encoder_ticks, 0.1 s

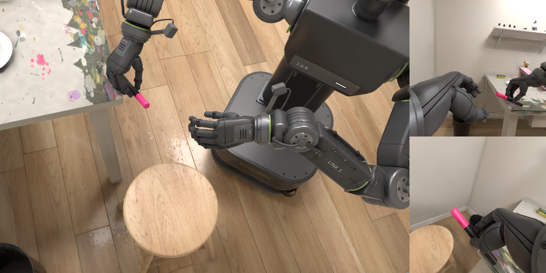R joints 38 108 -29 119 95 -49 52, 449 -401 812, 16 35 -92, 94 -35 3, 9, tips 13 31 104, 18 53 107, 4 51 107, -11 48 102, -23 65 91. L joints 75 7 -62 99 52 -45 74, 470 -224 873, -16 -81 -57, -84 41 -35, 32, tips 13 -17 104, 18 -62 105, 3 -62 105, -11 -62 102, -24 -64 92. Torso joints 410. Camera 818 -153 1537, -43 -6 -90, -44 89 15
2477,3275,1722,3400,3124,1485,2636,9,13,31,104,18,53,107,4,51,107,-11,48,102,-23,65,91,2904,2130,1340,3176,2642,1535,2886,32,13,-17,104,18,-62,105,3,-62,105,-11,-62,102,-24,-64,92,410

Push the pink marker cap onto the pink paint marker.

2387,3258,1822,3348,3030,1365,2686,0,14,65,84,17,38,102,4,39,101,-10,40,99,-23,65,91,2906,2173,1357,3216,2673,1523,2879,33,13,-17,104,18,-62,105,3,-63,105,-11,-63,102,-24,-64,92,410
